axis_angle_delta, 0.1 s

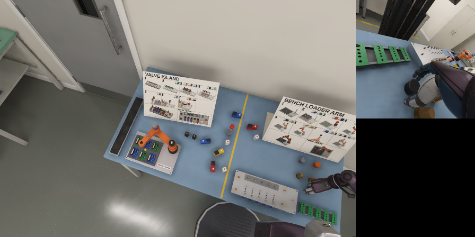R 353 -253 843, 0 0 -100, -48 87 0, 49, tips 12 9 105, 20 70 106, 5 70 105, -8 33 55, -18 33 50. Base. Camera 49 348 2076, 39 14 -91, 27 -96 -3

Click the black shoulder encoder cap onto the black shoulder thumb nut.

position: -0.1 0.0 -0.7; rotation: -0.13 -0.99 -0.01 0.2; gripper: 4.9; thumb: 0.0 0.0 0.0; index: 0.0 0.0 0.0; middle: 0.0 0.0 0.0; ring: 0.0 0.0 0.0; little: 0.1 0.0 -0.1
base: 0.0 0.0 0.0
